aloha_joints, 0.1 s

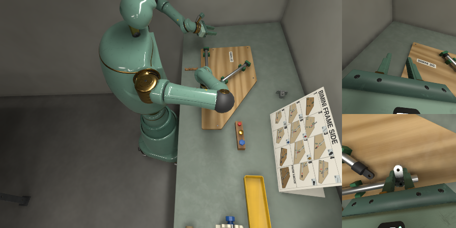R joints 96 32 -119 124 83 -86 -38, 386 -137 33, 25 -7 -97, -26 -97 0, 22. L joints 79 70 -101 123 18 -66 -75, 536 321 131, 89 5 -45, -1 -99 -13, 41. Torso joints 366. Base. Camera 133 -798 1026, -1 53 -85, 97 -20 -14
[1.378, 1.216, -1.767, 2.155, 0.310, -1.151, -1.306, 0.37, 1.671, 0.554, -2.079, 2.171, 1.451, -1.508, -0.669, 0.20, 0.366, 0.000, 0.000, 0.000]

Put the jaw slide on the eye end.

[1.378, 1.216, -1.767, 2.154, 0.308, -1.150, -1.306, 0.37, 1.661, 0.455, -2.053, 2.098, 1.491, -1.513, -0.649, 0.00, 0.366, 0.000, 0.000, 0.000]
